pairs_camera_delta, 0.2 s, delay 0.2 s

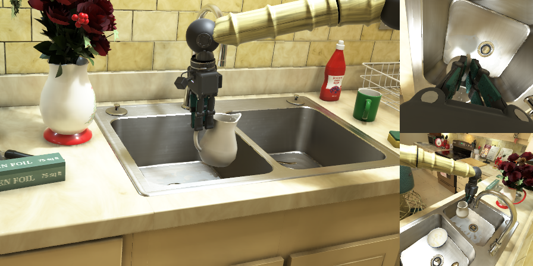R 6 -29 1416, -1 91 42, -41 -39 83, 11. Camera 1549, 10 -91 -40

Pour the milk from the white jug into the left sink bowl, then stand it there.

position x=-16 y=+83 z=+41 rotation rx=+3.0 ry=+2.6 rz=-4.8 grip=-11
